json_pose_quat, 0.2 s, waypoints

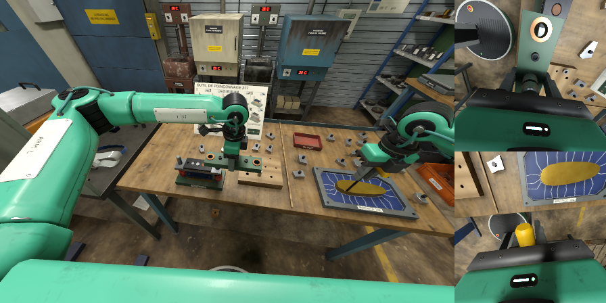R 438 -412 218, 0 0 -100, -2 -100 0, 19. L 497 2 197, -1 0 -100, 100 -10 -1, 56. Base. Head 3 46. Camera 139 2 620, 69 4 -72, 5 -100 0
{"right": {"position": [0.438, -0.412, 0.218], "rotation": [0.001, -1.000, 0.008, 0.000], "gripper": 0.019}, "left": {"position": [0.497, 0.002, 0.197], "rotation": [0.005, -0.740, -0.672, 0.002], "gripper": 0.056}, "base": [0.000, 0.000, 0.000], "head": [0.051, 0.798]}

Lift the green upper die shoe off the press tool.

{"right": {"position": [0.436, -0.412, 0.218], "rotation": [0.001, -1.000, 0.008, -0.001], "gripper": 0.011}, "left": {"position": [0.480, -0.045, 0.184], "rotation": [0.002, -0.741, -0.671, 0.003], "gripper": 0.046}, "head": [0.053, 0.798]}
